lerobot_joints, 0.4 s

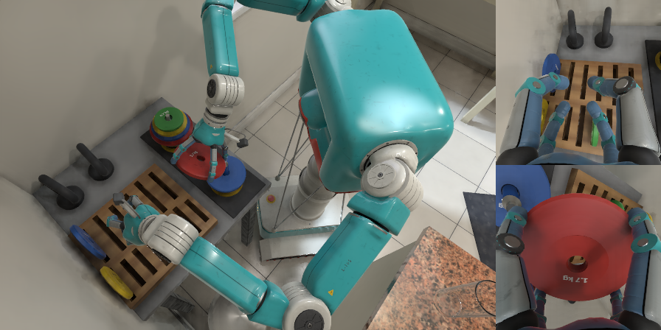R joints 111 26 -91 99 79 -54 87, 452 91 952, 38 33 -86, 86 23 47, 126, tips 0 -76 121, 74 0 122, 0 74 122, -76 0 121. L joints 51 53 -25 96 -111 63 -50, 625 249 987, 64 -46 -62, -15 -86 48, 35, tips 0 24 123, 24 0 123, 0 -24 123, -24 0 123. Torso joints 380. Base. Camera 382 499 1670, -7 -47 -88, -99 11 2
{"right_j1.pos": 111.4, "right_j2.pos": 25.6, "right_j3.pos": -91.3, "right_j4.pos": 99.4, "right_j5.pos": 79.3, "right_j6.pos": -54.4, "right_j7.pos": 87.0, "right_grip.pos": 100, "right_thumb_x.pos": 0.0, "right_thumb_y.pos": -75.9, "right_thumb_z.pos": 121.1, "right_index_x.pos": 73.9, "right_index_y.pos": 0.0, "right_index_z.pos": 122.0, "right_middle_x.pos": 0.0, "right_middle_y.pos": 73.7, "right_middle_z.pos": 121.7, "right_ring_x.pos": -75.8, "right_ring_y.pos": 0.0, "right_ring_z.pos": 121.1, "left_j1.pos": 51.3, "left_j2.pos": 53.3, "left_j3.pos": -25.2, "left_j4.pos": 95.8, "left_j5.pos": -111.3, "left_j6.pos": 63.0, "left_j7.pos": -49.8, "left_grip.pos": 28, "left_thumb_x.pos": 0.0, "left_thumb_y.pos": 24.1, "left_thumb_z.pos": 123.1, "left_index_x.pos": 24.0, "left_index_y.pos": 0.0, "left_index_z.pos": 123.0, "left_middle_x.pos": 0.0, "left_middle_y.pos": -24.2, "left_middle_z.pos": 123.0, "left_ring_x.pos": -24.4, "left_ring_y.pos": 0.0, "left_ring_z.pos": 122.9, "t1.pos": 380.2, "forward.pos": 0.0, "left.pos": 0.0, "turn_left.pos": 0.0}

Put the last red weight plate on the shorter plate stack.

{"right_j1.pos": 111.6, "right_j2.pos": 22.6, "right_j3.pos": -89.0, "right_j4.pos": 94.2, "right_j5.pos": 95.5, "right_j6.pos": -63.8, "right_j7.pos": 76.8, "right_grip.pos": 96, "right_thumb_x.pos": 0.0, "right_thumb_y.pos": -46.1, "right_thumb_z.pos": 127.0, "right_index_x.pos": 27.4, "right_index_y.pos": 0.0, "right_index_z.pos": 126.7, "right_middle_x.pos": 0.0, "right_middle_y.pos": 30.1, "right_middle_z.pos": 126.5, "right_ring_x.pos": -27.9, "right_ring_y.pos": -3.0, "right_ring_z.pos": 126.0, "left_j1.pos": 50.2, "left_j2.pos": 48.9, "left_j3.pos": -26.7, "left_j4.pos": 83.4, "left_j5.pos": -114.0, "left_j6.pos": 53.0, "left_j7.pos": -58.6, "left_grip.pos": 28, "left_thumb_x.pos": 0.0, "left_thumb_y.pos": 23.7, "left_thumb_z.pos": 123.0, "left_index_x.pos": 24.6, "left_index_y.pos": 0.0, "left_index_z.pos": 123.0, "left_middle_x.pos": 0.0, "left_middle_y.pos": -23.8, "left_middle_z.pos": 123.0, "left_ring_x.pos": -24.5, "left_ring_y.pos": 0.0, "left_ring_z.pos": 122.9, "t1.pos": 380.6, "forward.pos": 0.0, "left.pos": 0.0, "turn_left.pos": 0.0}
